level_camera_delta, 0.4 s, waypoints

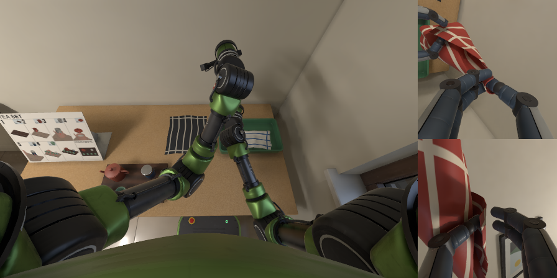R 41 541 535, -49 3 87, -87 0 -49, 11, tips 0 -14 145, 12 14 146, -12 15 146. L 65 383 538, 9 64 76, -27 -72 64, 0, tips 0 3 144, 12 -2 145, -12 -3 148. Base. Camera 1655, 0 88 48, 100 0 0

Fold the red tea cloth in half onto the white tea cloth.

R502500501500500500489t500514495i500490497m500490497 L500500500500500500500t500472481i500522487m500527484 B500500500
